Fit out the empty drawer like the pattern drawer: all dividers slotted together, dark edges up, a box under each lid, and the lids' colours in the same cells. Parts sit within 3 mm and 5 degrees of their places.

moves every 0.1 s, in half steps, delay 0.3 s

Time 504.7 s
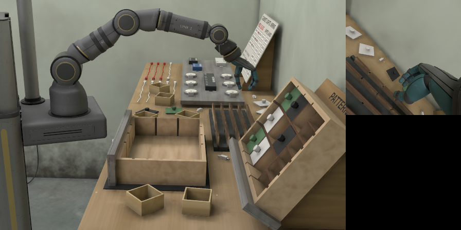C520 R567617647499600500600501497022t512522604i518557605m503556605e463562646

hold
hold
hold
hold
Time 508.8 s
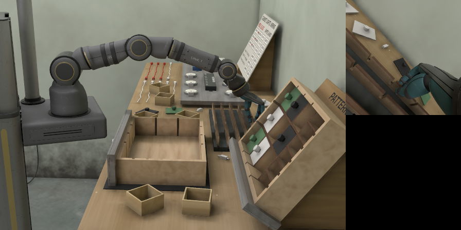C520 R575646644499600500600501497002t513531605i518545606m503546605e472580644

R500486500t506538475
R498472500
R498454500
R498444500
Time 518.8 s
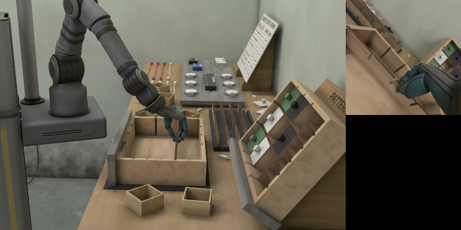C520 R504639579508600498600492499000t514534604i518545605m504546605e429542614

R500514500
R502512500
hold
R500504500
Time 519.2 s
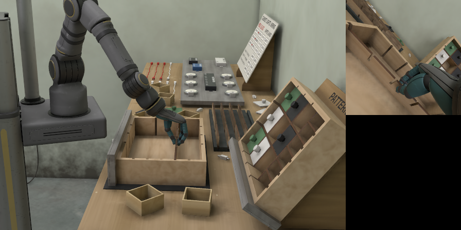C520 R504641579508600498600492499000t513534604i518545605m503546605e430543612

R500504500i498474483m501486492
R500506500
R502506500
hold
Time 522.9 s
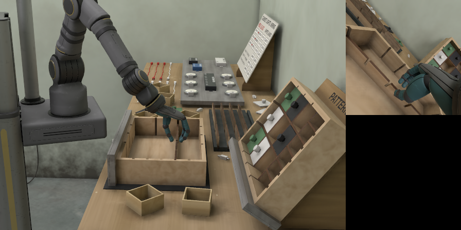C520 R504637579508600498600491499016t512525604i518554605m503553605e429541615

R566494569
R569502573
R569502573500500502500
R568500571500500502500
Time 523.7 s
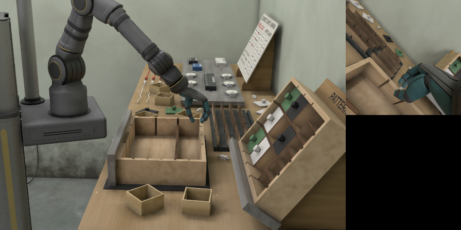C520 R522629598506600499600494498016t512525604i518554605m503553605e434540624

R568502571500502502500
R568502571
R568500571500500502500
R566498571500500502500
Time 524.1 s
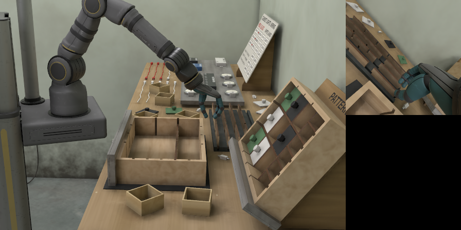C520 R534629610504600499600496498016t512525604i518554605m503553605e442543629

R566498571
R566498571500502502500
R564500571
R564502571500500502500
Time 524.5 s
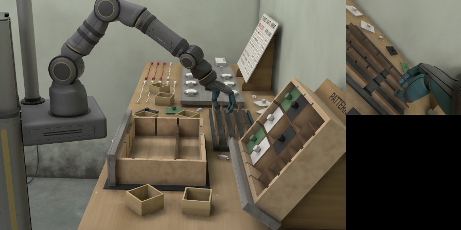C520 R545630622502600499600498497016t512525604i518554605m503553605e450547637

R564506571500500502500
R564514567
R548534552
R533550533
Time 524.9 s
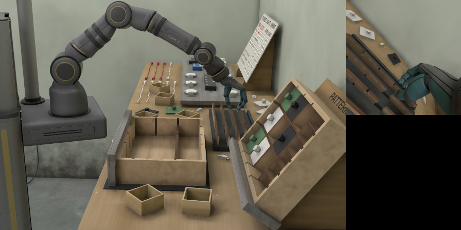C520 R556629634501600500600499497016t512525604i518554605m503553605e458554644

R515556515500500500500
R505550505
R500542500
R499534496
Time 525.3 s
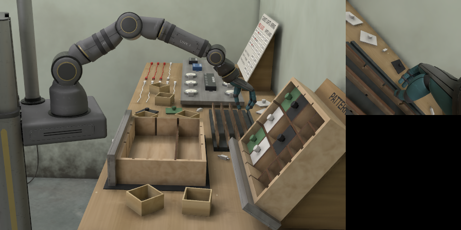C520 R565634644500600500600500497016t512525604i518554605m503553605e465564649

R499528496
R500522498
R500516500
R500510500
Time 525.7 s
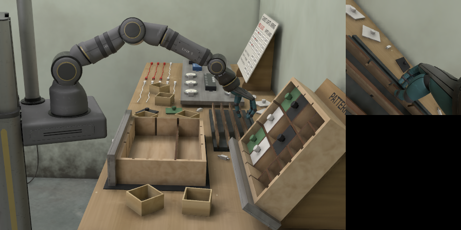C520 R566642645499600500600501496016t512525604i518554605m503553605e467568649

hold
R500502500
hold
hold
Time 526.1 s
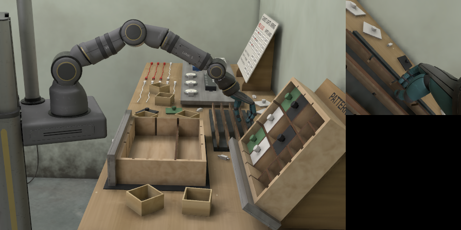C520 R566646645500600500600500496016t512525604i518554605m503553605e467569649

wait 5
Rt500505500i500496500m500495500
hold
Rt500505500i500495500m500495500
Rt500504500i500495500m500495500
Rt500504500i500495500m500495500
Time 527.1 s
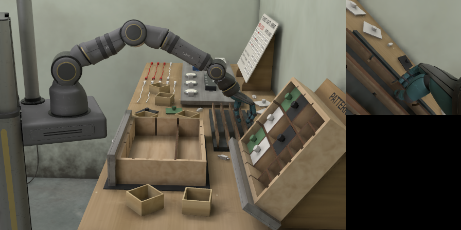C520 R566646645500600500600500496015t512525604i518553605m503553605e467569649

Rt500504500i500495500m500494500
R500500498t500499500i500495500m500500499
Rt501510497i500495498m500496498
Rt503526488i499486492m501492495
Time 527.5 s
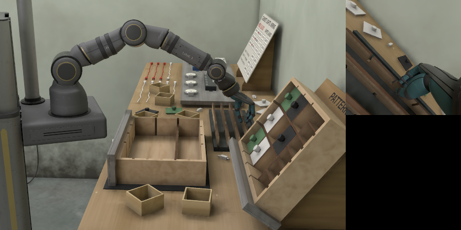C520 R566646645500600500600500496004t513530605i518547605m503547606e467569649

Rt506538477i498478486m501487493
Rt506539473i496476484m501486491
Rt506539474i494476485m501485491
R500490500i497475485
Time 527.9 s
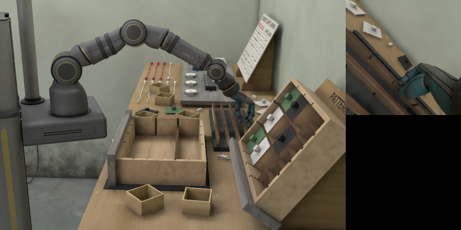C520 R566646644500600500600500496001t513531605i519545605m504545605e467569649

R500478500
R498462500
R498448500
R498434498
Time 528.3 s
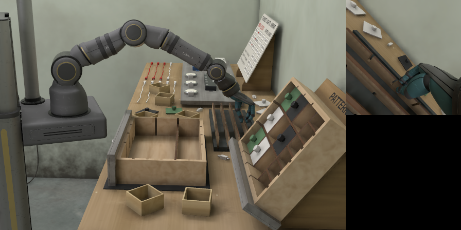C520 R566646644500600500600500496000t512533604i518545605m503545605e467569649

R498424498
R493420495
R482420491
R466432484t506537475i498474484
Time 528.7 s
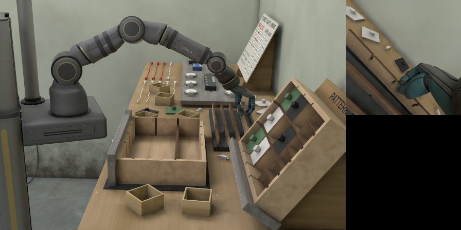C520 R566638645500600500600500497000t512533604i517545605m503545605e466566649

R450446475500500498500
R439464467
R433480458499500496500
R430490454
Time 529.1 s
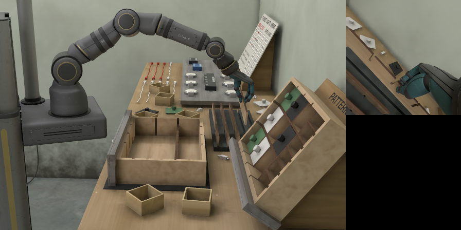C520 R563625643500600500600500496000t512533604i518545605m503545605e461559649

R430496452499500496500
R430496454
R432496454499500496500
R432496454
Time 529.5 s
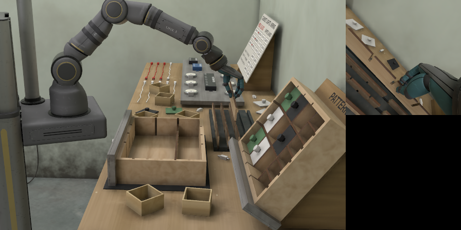C520 R552621637502600499600498496000t512533604i518545605m503545605e452549646

R432498452499498496500
R432498450
R433498447500500498500
R435498447
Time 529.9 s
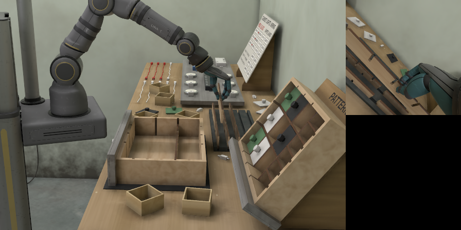C520 R541620629505600499600495497000t512533604i518545605m503545605e442542641

R439500444500500500500
R440502442
R442504442
R442504440
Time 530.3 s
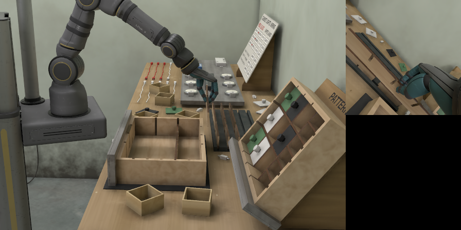C520 R529620620507600499600493497000t512533604i518545605m503545605e433537637

R442504440
R442504440
R442504442
R442504442
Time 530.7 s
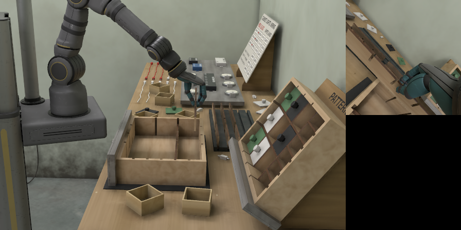C520 R519620610507600499600493497000t512533604i518545605m503545605e427536634

R442504442
R442504440
R442504440
R442504440
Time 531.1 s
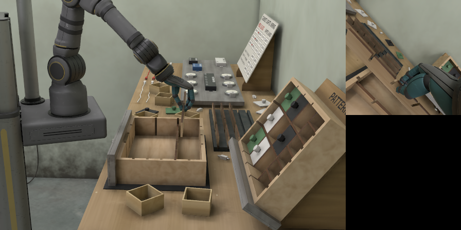C520 R508621600507600499600493497000t512533604i518545605m503545605e422535633

R442504442
R443508446
R447514455
R453518466
